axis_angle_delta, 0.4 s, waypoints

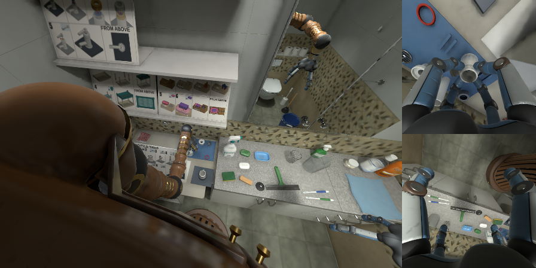R 389 -506 478, 0 0 -100, 0 100 0, 195, tips 0 -110 179, 109 0 179, 0 109 179, -109 0 179. L 531 442 81, 0 0 -100, -92 -39 0, 35, tips 0 28 177, 28 1 177, 1 -27 177, -27 -1 176. Base. Head 33 54. Camera 96 37 1123, 49 32 -81, 54 -84 0

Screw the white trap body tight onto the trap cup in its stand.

right position: 0.0 0.0 0.0; rotation: -0.67 -0.74 0.01 0.1
left position: -0.1 -0.9 2.6; rotation: 0.02 0.01 1.00 4.2; gripper: 2.0; thumb: 0.0 -2.4 -1.5; index: -3.5 0.0 -2.2; middle: -0.1 3.6 -2.5; ring: 3.5 0.1 -2.2
base: 0.0 0.0 0.0
